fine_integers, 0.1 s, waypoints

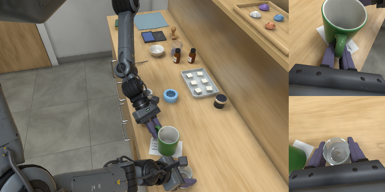R 461 -178 795, 66 38 -65, 50 -87 0, 53. L 344 -31 793, 56 -50 -66, -67 -74 0, 18. Base. Camera 372 -518 1522, -11 68 -72, 99 16 -1
46138,-17770,79538,-25832,-6875,-11892,5263,34409,-3055,79317,24468,-9366,11112,1774,0,0,0

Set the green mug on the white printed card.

46099,-17732,79467,-25864,-6891,-11871,7563,34377,-2982,79261,24526,-9379,11075,4774,-27,57,3
